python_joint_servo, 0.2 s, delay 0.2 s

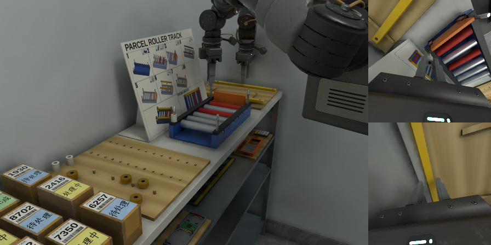R joints 101 21 -132 48 -67 29 -76, 677 -382 879, 2 -7 -100, -27 96 -7, 32. L joints 112 -18 -129 57 -60 41 -136, 594 -45 946, 0 0 -100, -82 58 0, 16. Torso joints 680. Camera -162 825 1247, 66 -64 -38, -70 -72 0
right.servo_j([1.759, 0.359, -2.312, 0.829, -1.176, 0.508, -1.327])
right.gripper.move(0.032)
left.servo_j([1.953, -0.307, -2.254, 1.001, -1.047, 0.723, -2.381])
left.gripper.move(0.016)
torso.move(0.680)

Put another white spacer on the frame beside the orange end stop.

right.servo_j([1.759, 0.358, -2.314, 0.826, -1.176, 0.510, -1.329])
left.servo_j([1.943, -0.319, -2.262, 0.983, -1.043, 0.727, -2.382])
left.gripper.move(0.009)
